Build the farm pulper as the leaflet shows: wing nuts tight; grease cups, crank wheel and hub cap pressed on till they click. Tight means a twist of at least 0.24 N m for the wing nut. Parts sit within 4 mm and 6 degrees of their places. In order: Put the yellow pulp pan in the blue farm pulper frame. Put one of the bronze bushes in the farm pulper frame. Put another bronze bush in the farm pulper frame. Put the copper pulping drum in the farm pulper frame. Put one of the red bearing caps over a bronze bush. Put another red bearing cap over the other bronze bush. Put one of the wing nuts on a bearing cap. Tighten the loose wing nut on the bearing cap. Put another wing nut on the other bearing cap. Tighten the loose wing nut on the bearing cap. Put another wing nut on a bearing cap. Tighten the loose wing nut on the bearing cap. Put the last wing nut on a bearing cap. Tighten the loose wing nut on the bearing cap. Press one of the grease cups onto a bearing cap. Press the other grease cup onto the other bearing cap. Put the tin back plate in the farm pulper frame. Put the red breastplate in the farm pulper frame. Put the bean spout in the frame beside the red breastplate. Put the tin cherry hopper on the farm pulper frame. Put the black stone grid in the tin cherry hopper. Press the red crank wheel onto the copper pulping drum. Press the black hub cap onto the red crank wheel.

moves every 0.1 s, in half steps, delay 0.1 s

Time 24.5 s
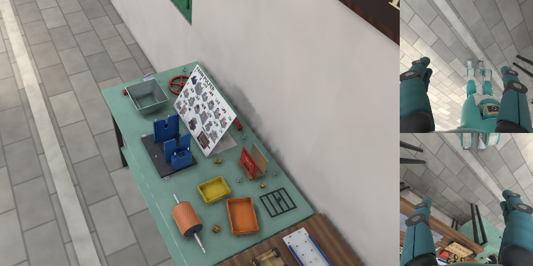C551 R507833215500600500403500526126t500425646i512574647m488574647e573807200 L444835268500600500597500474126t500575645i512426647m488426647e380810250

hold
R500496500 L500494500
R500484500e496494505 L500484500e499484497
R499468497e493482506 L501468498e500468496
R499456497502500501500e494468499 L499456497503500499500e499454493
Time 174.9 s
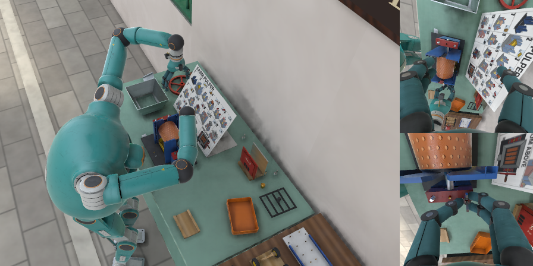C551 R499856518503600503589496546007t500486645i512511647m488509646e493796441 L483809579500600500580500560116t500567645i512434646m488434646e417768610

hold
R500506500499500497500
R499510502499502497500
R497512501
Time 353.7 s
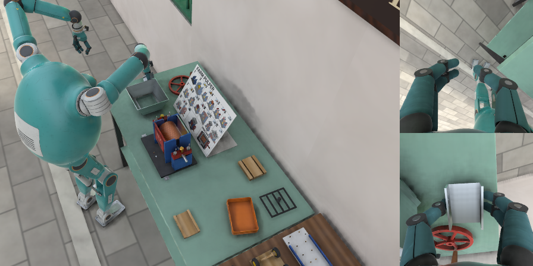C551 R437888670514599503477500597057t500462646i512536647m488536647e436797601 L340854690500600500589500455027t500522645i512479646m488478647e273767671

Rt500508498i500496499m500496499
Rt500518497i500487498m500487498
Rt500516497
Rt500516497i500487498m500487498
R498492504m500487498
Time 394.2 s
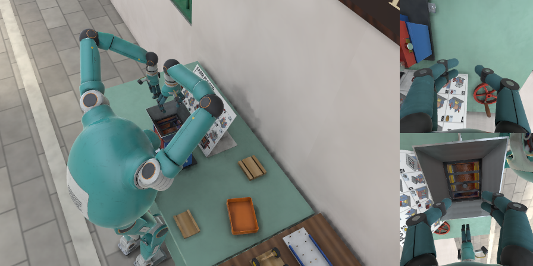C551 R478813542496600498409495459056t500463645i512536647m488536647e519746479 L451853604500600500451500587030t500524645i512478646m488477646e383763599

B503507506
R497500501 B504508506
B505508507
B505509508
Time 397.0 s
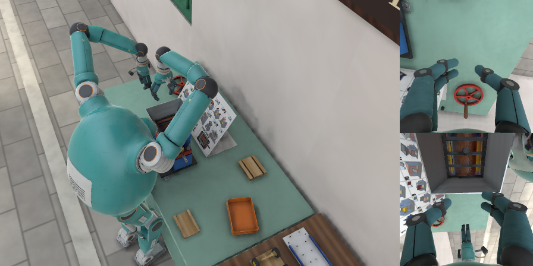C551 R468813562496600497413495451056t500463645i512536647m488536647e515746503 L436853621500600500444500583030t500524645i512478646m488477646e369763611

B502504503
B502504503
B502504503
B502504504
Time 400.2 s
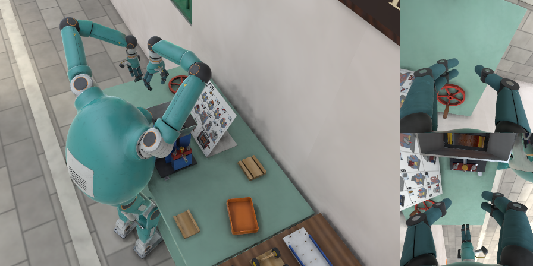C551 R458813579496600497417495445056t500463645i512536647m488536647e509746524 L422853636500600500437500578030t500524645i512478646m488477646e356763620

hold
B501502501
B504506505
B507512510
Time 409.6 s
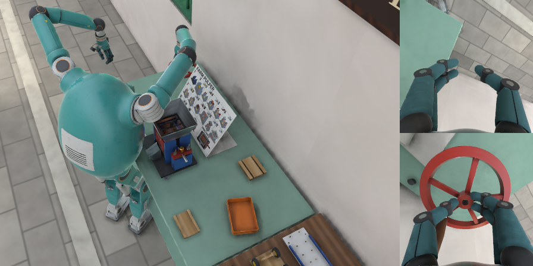C551 R488851663500600500402500522021t500477645i512515646m488515646e495779591 L375853671500600500422500563030t500524645i512478646m488477646e314763642

R501372503e484444493
R500378500e477454496
R500382500e472460498
R497398501e466470502
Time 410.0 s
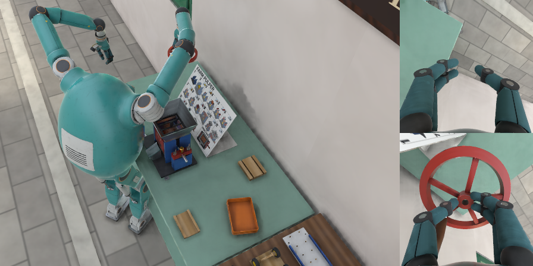C551 R488824664500600500402500522021t500477644i512515646m488515646e492767589 L375853671500600500422500563030t500524645i512478646m488477646e314763642

R497422501e466480507
R497452501
hold
hold
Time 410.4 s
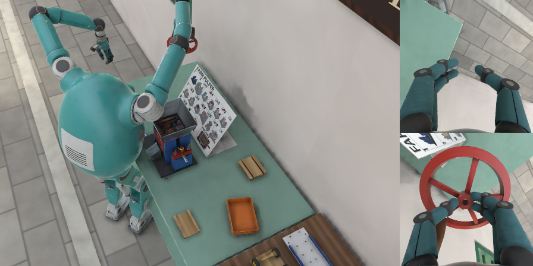C551 R487810664500600500402500522021t500477644i512515646m488515646e486762590 L375853671500600500422500563030t500524645i512478646m488477646e314763642

hold
B499500499
B495499493
B486496481
B475494467
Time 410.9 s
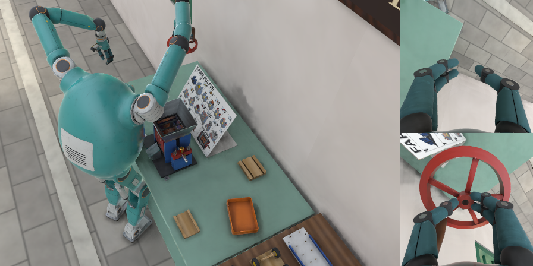C551 R488811663500600500403500523021t500477644i512515646m488515646e486762588 L376853671500600499423500563030t500524645i512478646m488477646e314763642

B465492454
B457491444
B451490436
B447489429
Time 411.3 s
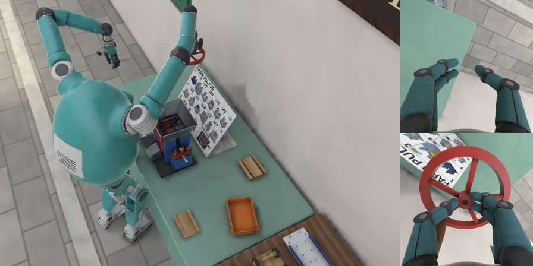C551 R499810637500600500406500535021t500477644i512515646m488515646e487762563 L389853659500600499431500573030t500524645i512478646m488477646e324763638

B444489425
B444489425
B444489426
B448490430
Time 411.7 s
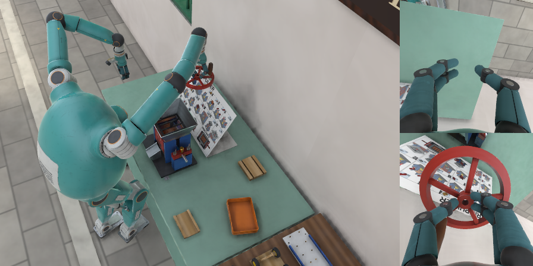C551 R509811590500600500416500555021t500477644i512515646m488515646e482762521 L407853636500600500449500586030t500524645i512478646m488477646e339763630

B454491438
B460491446
B469493458
B478495470
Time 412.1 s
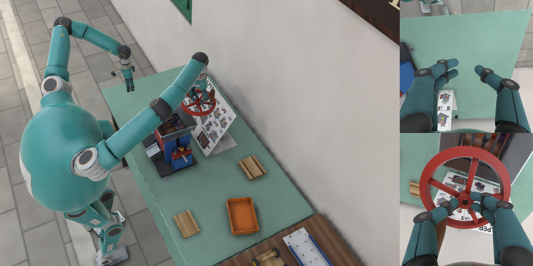C551 R509810548500600500428500569021t500477644i512515646m488515646e470762486 L417853613500600500466500594030t500524645i512478646m488477646e350763620

B488497484
hold
hold
hold
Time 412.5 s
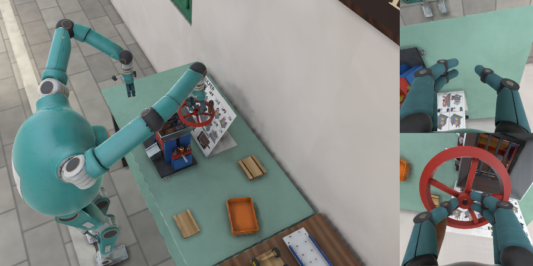C551 R507810536500600500432500574021t500477644i512515646m488515646e464762476 L419853606500600500472500596030t500524645i512478646m488477646e353763617

hold
hold
hold
hold
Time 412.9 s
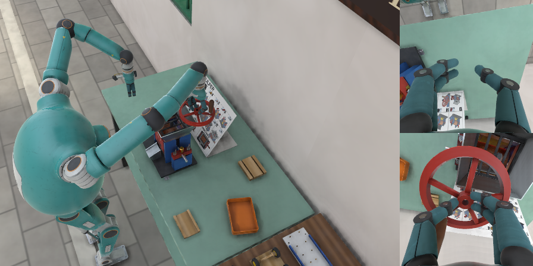C551 R508810536500600500432500573021t500477644i512515646m488516646e465762476 L420853606500600500472500596030t500524645i512478646m488477646e353763617

hold
R504502477513508506500t500529487m500477489
R507508455528518515500
R509514441538524523500
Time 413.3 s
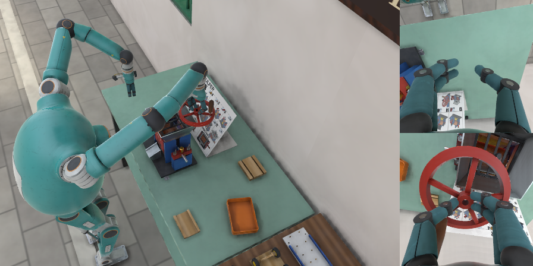C551 R508811535498600503434496575021t500477644i512515646m488516646e467761472 L420853606500600500472500596030t500524645i512478646m488477646e352763617

R504520443540528529500
R501524448541528531500e534524371
R499526453542528534500e525534382
R500530456540526538500
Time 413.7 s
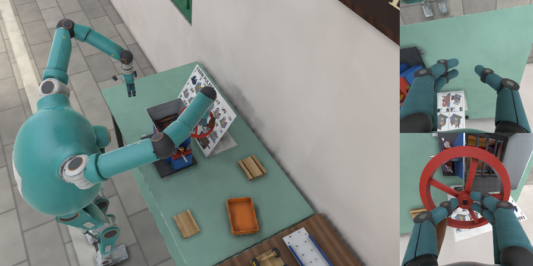C551 R509815524483593533453463580021t500477645i512515646m488515646e476764443 L420853606500600500472500596030t500524645i512478646m488477646e352763617

R500532461537524539500e517572404
R501538463537522541500e514594414
R502538466536522542500e508606423
R502534466535520544500e499608434
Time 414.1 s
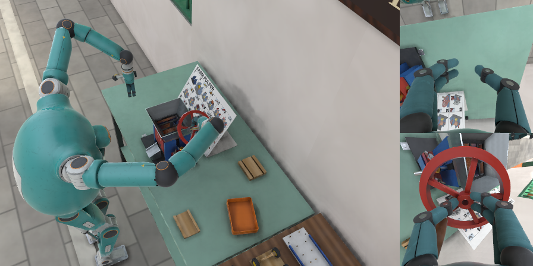C551 R508823516469572561482432571021t500477645i512514646m488515646e479779422 L419853606500600500472500596030t500524645i512478646m488477646e353763617

R500542465534516546500e493614447
R499542469536514547500e487616461
R498546471533512548500e481620474
R500550467533508548500e475622487
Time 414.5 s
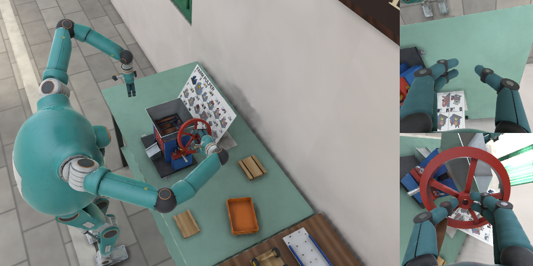C551 R508831510459541581517416551021t500477645i512514646m488515646e478802410 L420853606500600500472500596030t500524645i512478646m488477646e352763617

R499556462532506547500e470622498
R497564453527504538500e462612502
R494578445518502528500e460600506
R491594437511500516500e460586511
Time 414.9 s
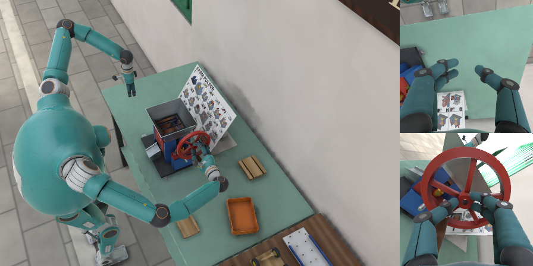C551 R507842501456507589547417530021t500477645i512514646m488515646e471828409 L420853606500600500472500596030t500524645i512478646m488477646e352763617

R487610437e462576516
R469620466t500516491m500474489e465566515
R501498507500500500500t500501500i500468487e501498498 L501502503
R498476519t500495504i500462487m500465488e508486497
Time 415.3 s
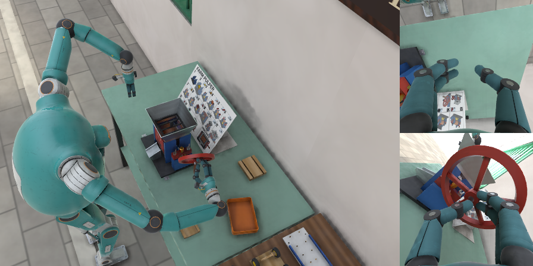C551 R510856486460494591553417518009t500504633i512531649m488529649e464842411 L420853605500600500472500596030t500524645i512478646m488477646e353763617

Rt500491506i500474491m500478492e504490502
R485516509492496499500t500490506i500489496m500492497
Rt500487508i500493498m500495499
Rt500486507i500496499m500499500
